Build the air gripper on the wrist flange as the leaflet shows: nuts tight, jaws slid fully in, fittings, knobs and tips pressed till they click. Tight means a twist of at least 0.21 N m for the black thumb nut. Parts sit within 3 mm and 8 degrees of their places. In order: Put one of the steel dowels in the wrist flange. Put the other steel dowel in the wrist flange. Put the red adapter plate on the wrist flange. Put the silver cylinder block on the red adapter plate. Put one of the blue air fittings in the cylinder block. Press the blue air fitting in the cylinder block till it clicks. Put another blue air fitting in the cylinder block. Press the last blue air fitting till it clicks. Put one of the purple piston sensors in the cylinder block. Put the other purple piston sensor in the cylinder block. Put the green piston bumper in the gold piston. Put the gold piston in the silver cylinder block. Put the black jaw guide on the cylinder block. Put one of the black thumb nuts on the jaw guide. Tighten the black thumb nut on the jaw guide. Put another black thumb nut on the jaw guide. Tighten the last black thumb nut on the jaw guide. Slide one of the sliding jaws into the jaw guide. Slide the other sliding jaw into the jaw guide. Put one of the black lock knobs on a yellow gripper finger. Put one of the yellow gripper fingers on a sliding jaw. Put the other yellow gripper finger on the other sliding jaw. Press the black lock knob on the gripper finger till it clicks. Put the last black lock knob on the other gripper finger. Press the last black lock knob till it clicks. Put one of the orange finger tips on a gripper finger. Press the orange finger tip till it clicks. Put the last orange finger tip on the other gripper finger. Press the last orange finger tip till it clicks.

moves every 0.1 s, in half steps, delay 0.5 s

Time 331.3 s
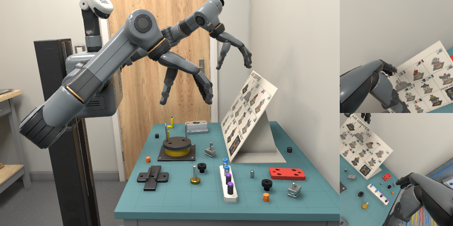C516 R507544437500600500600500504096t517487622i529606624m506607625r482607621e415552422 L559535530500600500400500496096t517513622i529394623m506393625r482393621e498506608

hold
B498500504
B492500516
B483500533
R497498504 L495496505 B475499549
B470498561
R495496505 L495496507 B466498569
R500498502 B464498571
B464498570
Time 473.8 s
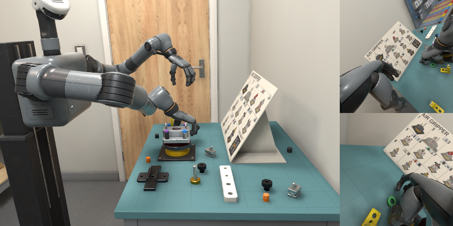C516 R508610533499600501598501518023t517519607i526574609m506544575r487540567e460536444 L509559585499600499414500551059t517492624i527416625m506415625r484415621e424552644

R500512500
R500512500
R500510500
R500506500
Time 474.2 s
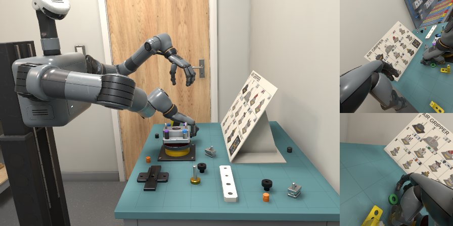C516 R507613533499600501598501518023t517519607i526574609m506544575r487540567e460537444 L509559585499600499414500551059t517492624i527416625m506415625r484415621e424552644

hold
R500500500
hold
Rt500503500i500497500
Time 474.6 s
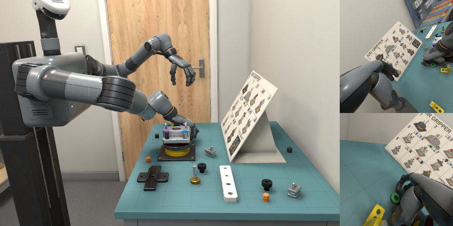C516 R507615533499600501598501518023t517519607i526574609m506544575r487540567e460539444 L509559585499600499414500551059t517492624i527416625m506415625r484415621e424552644

Rt500505500i499495500
hold
Rt500503500i499495500
Rt500502500i500495500
Ri500495500
Rt500502500i500495500
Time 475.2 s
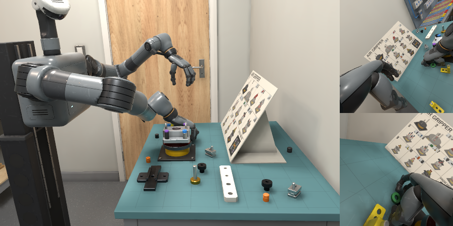C516 R507616533499600501598501518020t517521608i526571609m506544575r487540567e460539444 L509559585499600499414500551059t517492624i527416625m506415625r484415621e424552644

Rt500503500i500495500
Rt500501499i500499499m500500499r500500499
Rt501504498i500497497m500500497r500500497
Rt501507497i500494496
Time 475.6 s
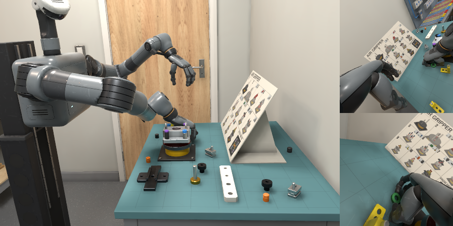C516 R507616533499600501598501518013t517525608i526565609m506544575r487540567e460539444 L509559585499600499414500551059t517492624i527416625m506415625r484415621e424552644

Rt501506498m500500497r500500497
Rt501506498i500492497m500500497r500500497
Rm500500497r500500497
Rt501506498m500500497r500500497
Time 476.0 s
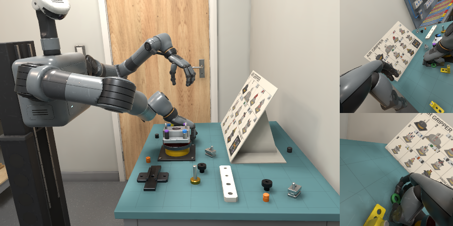C516 R507616533499600501598501518012t517526607i525563608m506544574r487540566e460539444 L509559585499600499414500551059t517492624i527416625m506415625r484415621e424552644

Rm500500497r500500497
hold
R500496500m500500497r500501497
R500484500
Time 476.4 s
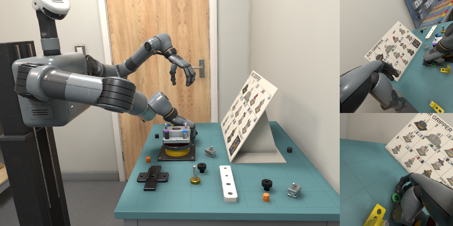C516 R507616533499600501598501518010t517527607i525564609m506544570r487540562e460539444 L509559585499600499414500551059t517492624i527416625m506415625r484415621e424552644

R500466500m500500497e500476492
R498446498500498500500m500501498r500501499e500462490
R499426494e499454485
R499410485e493446476
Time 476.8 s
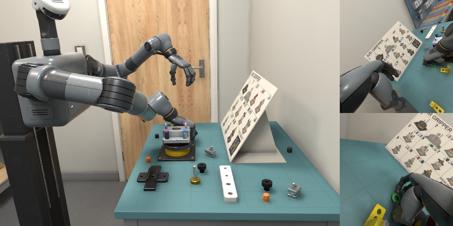C516 R507615533499600501598501518010t517527607i525564609m506544567r487541559e460539444 L509559585499600499414500551059t517492624i527416625m506415625r484415621e424552644

R499400473500498500500e484442466
R500402457e476442456
R500410441500498502500
R503422425500496502500
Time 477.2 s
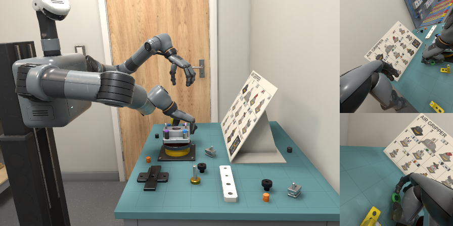C516 R508605533499600501598500519010t517527607i525564609m506545564r487542557e459532442 L509559585499600499414500551059t517492624i527416625m506415625r484415621e424553644

R504436411
R504454401498498500500e438470431
R503468394498498500500e432474433
R503480393500496502500e427482436
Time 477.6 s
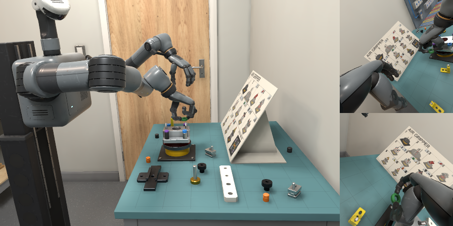C516 R508584524500600501598500520010t517527607i525564609m506545564r487542557e454520432 L509559585499600499414500551059t517492624i527416625m506415625r484415621e424552644

R504490391500496502500e426490442
R504498389e425492448
R504504389500498502500
R506512389500496502500
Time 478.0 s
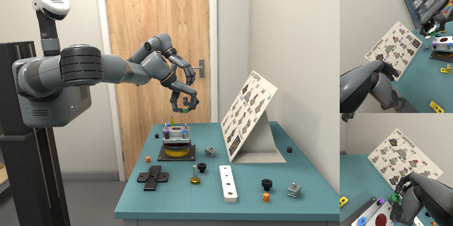C516 R509574503500600500598500522010t517527607i525564609m506545564r487542557e441514417 L509559585499600499414500551059t517492624i527416625m506415625r484415621e424552644

R506522391
R504536397
R504552407500498500500
R507568426
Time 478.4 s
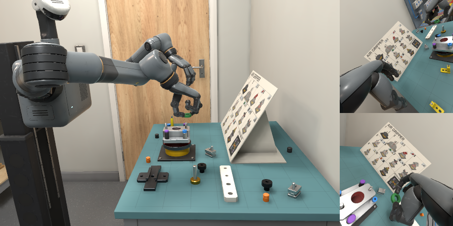C516 R510573480500600501597500524010t517527607i525564609m506545564r487542557e425512406 L509559585499600499414500551059t517492624i527416625m506415625r484415621e424552644

R505576446498498500500
R504574468
R503564484e510516500
R503548495
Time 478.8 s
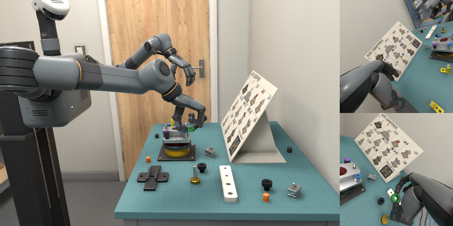C516 R511580458500600501597500526010t517527607i525564609m506545564r487542557e414514401 L509559585499600499414500551059t517492624i527416625m506415625r484415621e424552644

R502532498
R500518500
hold
R500500500
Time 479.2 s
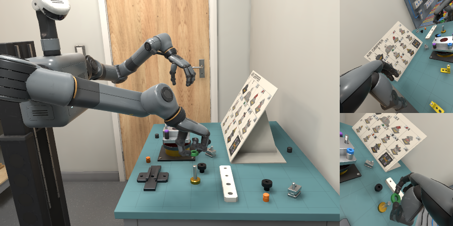C516 R512596450499600500596501527010t517527607i525564609m506545564r487542557e414518400 L509559585499600499414500551059t517492624i527416625m506415625r484415621e424552644

hold
hold
R496500499502500500500
R495502497502500502500
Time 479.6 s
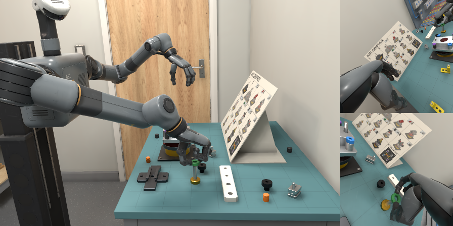C516 R512600450500600500596500527010t517527607i525564609m506545564r487542557e415520400 L509559585499600499414500551059t517492624i527416625m506415625r484415621e424552644

R496504497502500502500
R500508500
R500512500
R500512500
R500510500
R500510500
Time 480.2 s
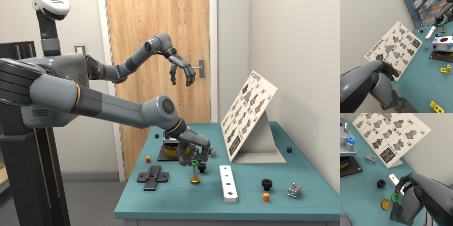C516 R511600449499600501596501527010t517527607i525564609m506545564r487542557e415519400 L509559585499600499414500551059t517492624i527416625m506415625r484415621e424552644

R500510500
R500510500
R500510500
R500512500
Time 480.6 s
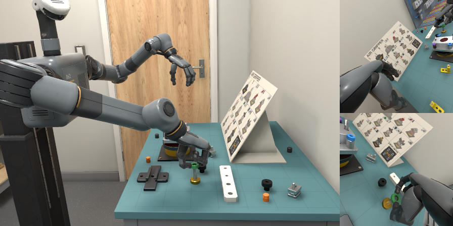C516 R511603449498600501596501527010t517527607i525564609m506545564r487542557e416521400 L509559585499600499414500551059t517492624i527416625m506415625r484415621e424552644

R500510500
R500510500
R500510500
R500510500
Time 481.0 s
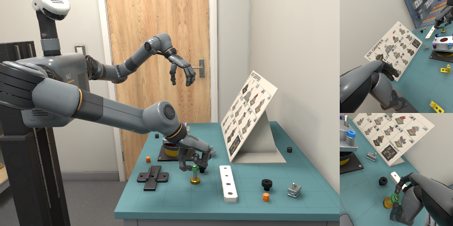C516 R511605449498600501596501527010t517527607i525564609m506545564r487542557e416522400 L509559585499600499414500551059t517492624i527416625m506415625r484415621e424552644

R500510500
R498512500
R500512500
R500510500
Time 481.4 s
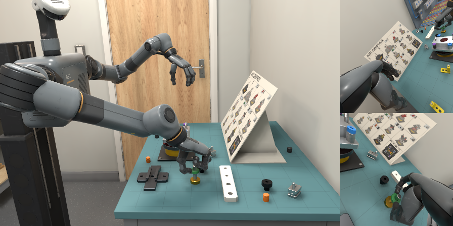C516 R511607449498600501596501527010t517527607i525564609m506545564r487542557e417523400 L509559585499600499414500551059t517492624i527416625m506415625r484415621e424552644

R500510500
R500510500
R500510500
R500510500
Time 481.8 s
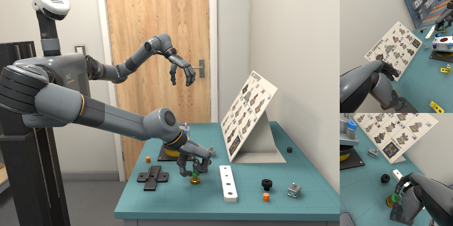C516 R511610449498600501596501527010t517527607i525564609m506545564r487542557e417524400 L509559585499600499414500551059t517492624i527416625m506415625r484415621e424552644

hold
hold
Rt501504499i499494498r500501500
Rt501501500i500498500r500501500
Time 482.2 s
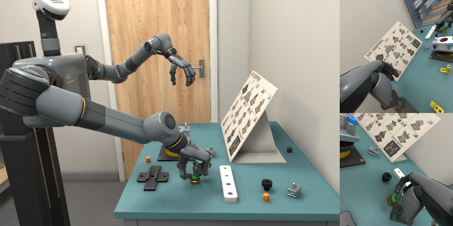C516 R511612449498600501596501527010t517527607i525564609m506545564r487542557e418525400 L509559585499600499414500551059t517492624i527416625m506415625r484415621e424552644

Rt500499500i500501500r500499500
Rt500498500i500501500r500499500
Rt500498500i500502500
Rt500497500i500502500
Rt500494500i500507500m500499502r500500502
Rm500499505r500499505
Rt500498500i500504500m500500506r500498506
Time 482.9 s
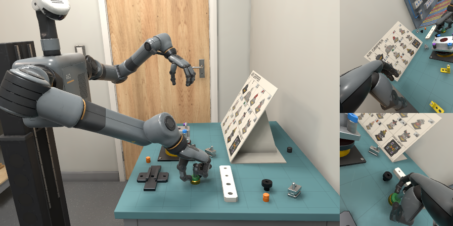C516 R511613449498600501596501527012t517526607i526565609m506545564r487542557e418526400 L509559585499600499414500551059t517492624i527416625m506415625r484415621e424552644

Rm500500506r500499506
Rt501501500m500500506r500500505
hold
Rm500500503r500500502
